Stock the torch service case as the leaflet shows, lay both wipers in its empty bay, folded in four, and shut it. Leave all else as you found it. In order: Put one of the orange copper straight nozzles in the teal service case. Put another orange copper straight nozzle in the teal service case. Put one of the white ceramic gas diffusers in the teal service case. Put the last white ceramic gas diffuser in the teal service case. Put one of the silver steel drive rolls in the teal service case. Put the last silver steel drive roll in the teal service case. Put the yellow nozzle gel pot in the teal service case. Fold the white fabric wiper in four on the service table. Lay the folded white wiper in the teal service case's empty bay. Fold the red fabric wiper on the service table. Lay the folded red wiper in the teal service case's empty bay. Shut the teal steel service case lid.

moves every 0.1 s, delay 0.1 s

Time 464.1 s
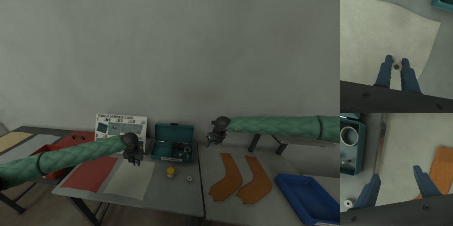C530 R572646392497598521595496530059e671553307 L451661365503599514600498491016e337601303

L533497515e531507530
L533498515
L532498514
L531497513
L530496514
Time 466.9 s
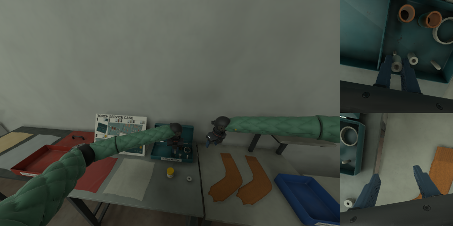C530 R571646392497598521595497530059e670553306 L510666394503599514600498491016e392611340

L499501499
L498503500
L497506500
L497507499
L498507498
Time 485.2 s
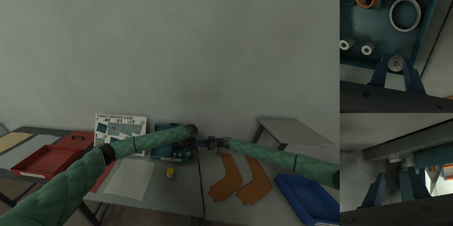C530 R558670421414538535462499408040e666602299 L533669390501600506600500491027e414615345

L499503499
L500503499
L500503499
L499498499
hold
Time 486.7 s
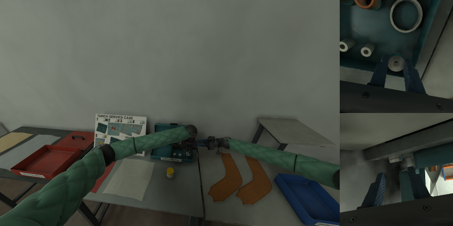C530 R558670421414538535462499408040e666602299 L533670390501600506600500491027e414616344

L499503500
L499503500
L499503500
L499503499
L499503499
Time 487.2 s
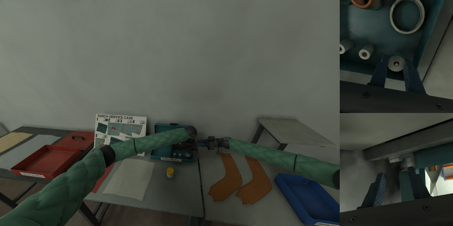C530 R558670421414538535462499408040e666602299 L533673390501600506600500491027e414617344

L499503499
L499503499
L499503499
L499503499
L499502499
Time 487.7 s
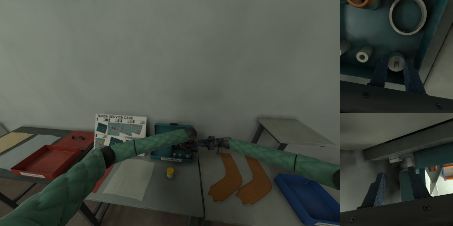C530 R558670421414538535462499408040e666602299 L532676390501600506600499491027e414618343

L499502499
L499503499
L499503499
L499503499
L499503499
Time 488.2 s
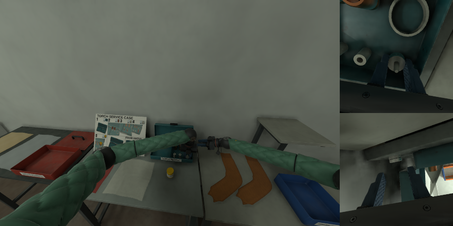C530 R558670421414538535462499408040e666602299 L532678390501600506600500491027e414619343

hold
L499498499
hold
R499498499
hold
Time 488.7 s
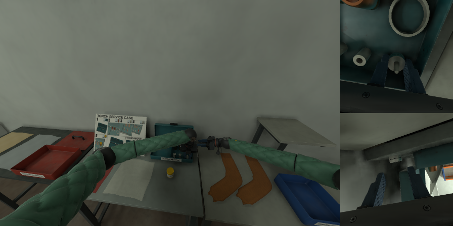C530 R558670421414538535462499408040e666602299 L532678390501600506600499491027e414620343

hold
hold
L499499499500500500514
L500499499500500500505
hold
hold
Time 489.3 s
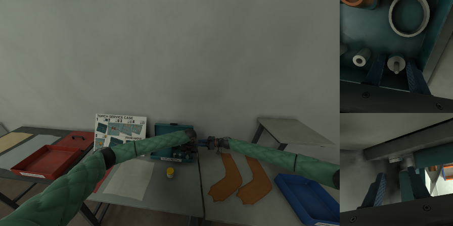C530 R558670421414538535462499408040e666602299 L533678390501600506600500491032e414620342

L499498499
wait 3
L499496499
R498499499 L499494499
R497499500 L499489500
R497500500 L500484500500500499504
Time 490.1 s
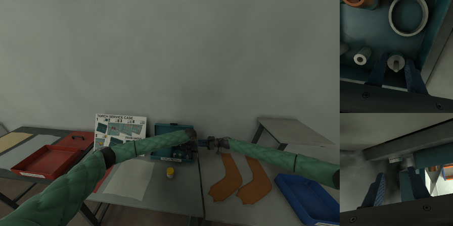C530 R558670421414538535462499408040e666602299 L533677390501600506600500491032e414619343

R496501501 L500478500
R495502501 L500475498
R494501502 L499473498500500500497
R493502501 L498473497
R493502501 L495476495
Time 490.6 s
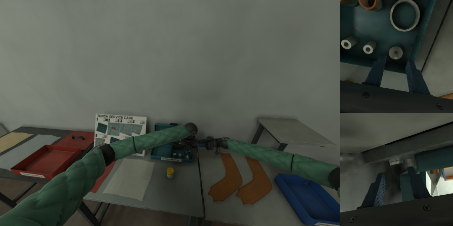C530 R556671422414538535462499408040e665603300 L533667390502600506600499491036e414616344

R493502502 L492479492501500499508e494492502
R494501502 L486487487
R494501502 L482493483502500500513
R494502502 L480496481503500500500
R494502502500500500503 L480495481503500499505
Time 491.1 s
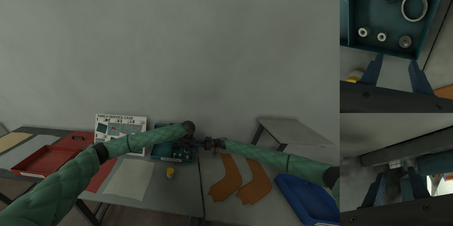C530 R553673424414538535462499408040e662605302 L528659385502600508600498491046e407613344

R495502501 L480495482503500499500
R495501501 L480495481502500500506
R497500500500500500496 L480494480502500500500
R498500500 L480494481502500500505
L480494481503500500500
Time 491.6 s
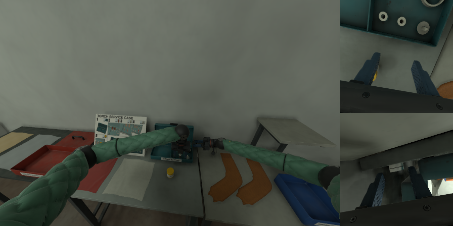C530 R551675425414538535462499408043e661607304 L517657375503599514600498491062e395614340

L479494480503500500503e480498493
L480497480
L482501482501500500500
L484506482
L485509482
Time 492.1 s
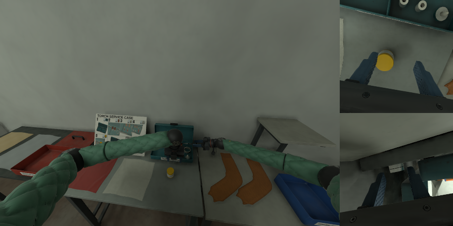C530 R551675425414538535462499408039e661607304 L507656365504598518600498490065e383614335

L487509485
L490508487
L493505492
L495502495
L497500497
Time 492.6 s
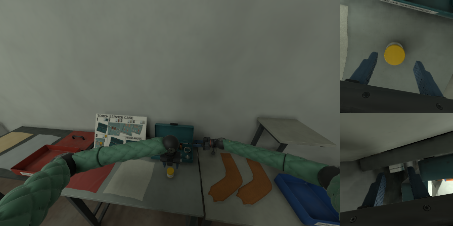C530 R551675425414538535462499408039e661607304 L502660360503598518600498491065e377617330

hold
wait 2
R498498499
R497498500
R495498501
R495498501
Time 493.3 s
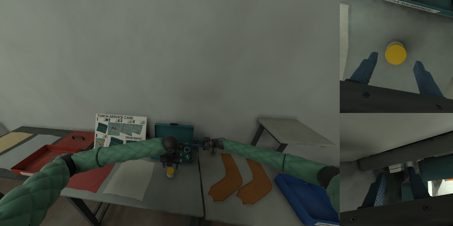C530 R551675426414538535462499408039e661607304 L501660359503598518600498490065e376617330

R494498501
R495498501
R495498501
R496498501
R495498501
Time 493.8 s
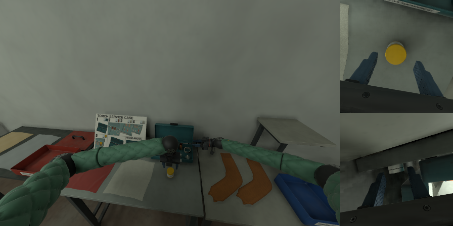C530 R549675426414538535462499408039e659607306 L501660359503598517600498490065e377617330

R495498501
R495499501
R495499501
R494499501
R494498501
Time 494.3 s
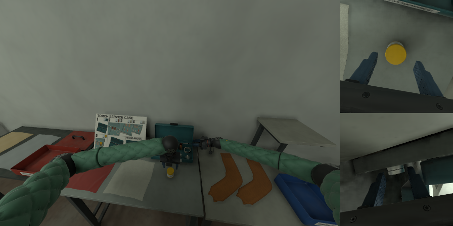C530 R547675428414538535462499408039e658608307 L501660359503598518600498490065e377617330

R494498500
R495498500
R496498500
hold
hold
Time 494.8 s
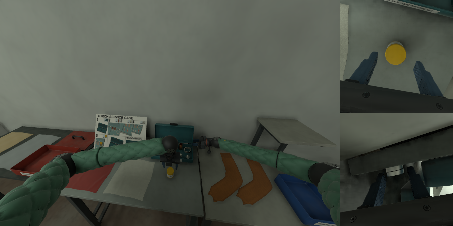C530 R544675428414538535462499408039e657608309 L501660359503598518600498490065e377617330

hold
R498498500
R497499500
R496499501
R497500501
R497499500
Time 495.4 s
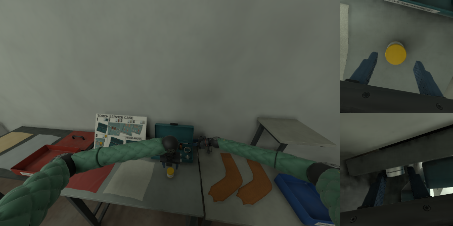C530 R543676429414538535462499408039e656608309 L502660359503598518600498490065e377617330

hold
R499498499
hold
hold
R499498499500500500461 L499499499
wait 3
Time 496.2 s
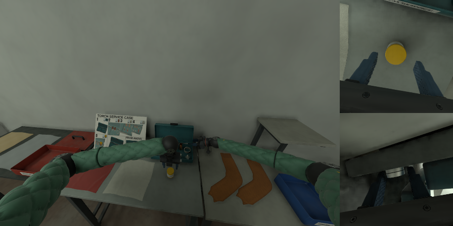C530 R543676429414538535462498408034e655609310 L501661359503598518600498490065e377617330

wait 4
R500498499
R501498498
R503497498
R505496497
R507496496
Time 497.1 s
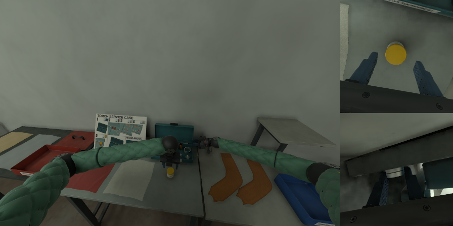C530 R544676429414538535462498408029e656609309 L501661359503598517600498490065e377617330

R508496494
R510497493
R513497492
R516498491
R516498490e505499494
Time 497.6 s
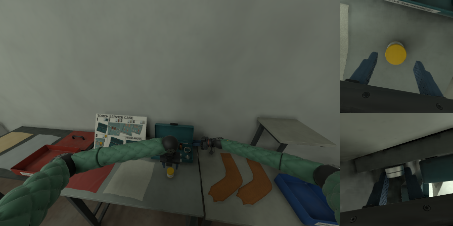C530 R548675427414538535462498408029e660608305 L501661359503598518600498490065e377617330

R513496490
R510491490
R506488488
R503485488
R502485487
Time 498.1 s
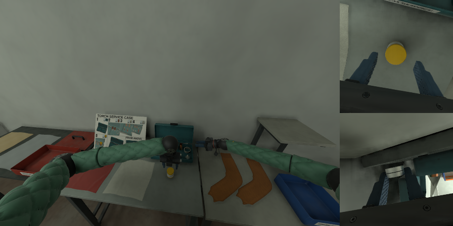C530 R556672421414538535462499408029e665604300 L501661359503598517600498490065e376617330

R501486486
R502485486
R500484486
R500484486
R500485487
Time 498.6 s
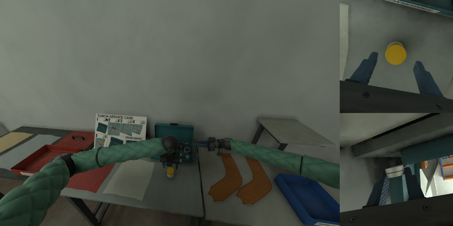C530 R557665415414538535462498408029e670599295 L501661359503598517600498490065e376617330

R498486487
R495488487500499500500
R489491488500497500500
R485493490500496500500
R482494491500496500500
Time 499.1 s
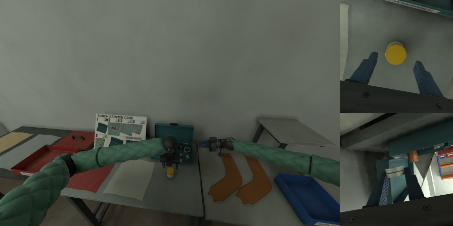C530 R556660409414538534463499407029e673595293 L501661359503598518600498490065e376617330

R481495490501497500500
R482496490501497500500
R482496490500496500500e493500512
R482495491500496500500
R482495492500496499500
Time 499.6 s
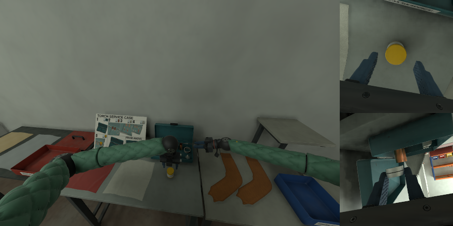C530 R547658405412537529469499405029e671594296 L501661359503598517600498491065e376617330

R482497490500496499500
R483497489500495500500
R485499486500493500500
R486501485500491500500
R488502485500490500500
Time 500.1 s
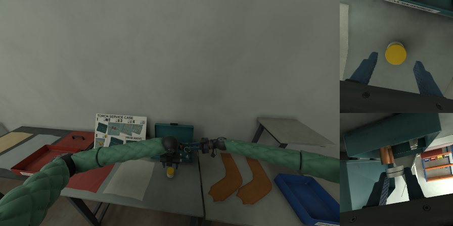C530 R538657400410538521477499403029e669594299 L501660359503598517600498491065e377617330

R488503485500490500500
R490502487500491500500
R492501489500493500500
R494500491500495500500
R494500492500496500500
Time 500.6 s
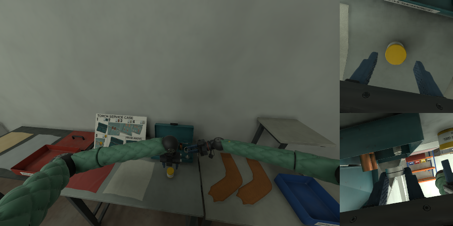C530 R532659393408538505494499400029e667597302 L501660359503598517600498490065e377617330

R495500495500497500500
R496500496500498500500
hold
hold
hold
